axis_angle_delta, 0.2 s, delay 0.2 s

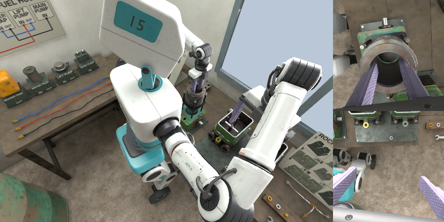R 248 -365 535, 0 0 -100, 0 -100 0, 128. L 370 44 300, 0 0 -100, 98 18 0, 44. Base. Camera -118 -462 1036, 29 51 -81, 87 -49 1

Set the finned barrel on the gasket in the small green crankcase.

right position: -0.2 0.0 0.0; rotation: 0.08 -1.00 -0.01 0.1
left position: -0.2 0.0 -2.8; rotation: 0.70 0.60 -0.39 0.1; gripper: 6.2
base: 0.0 0.0 0.0
